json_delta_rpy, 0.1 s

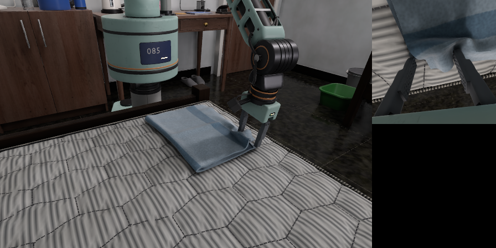R 718 17 568, -11 0 -99, -99 -1 11, 55. Camera 1078 -413 914, -74 46 -50, 52 86 2

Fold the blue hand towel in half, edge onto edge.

{"arm": {"position": {"x": 0.3, "y": -2.7, "z": 0.4}, "rotation": {"roll": -0.1, "pitch": 1.3, "yaw": 3.7}}}
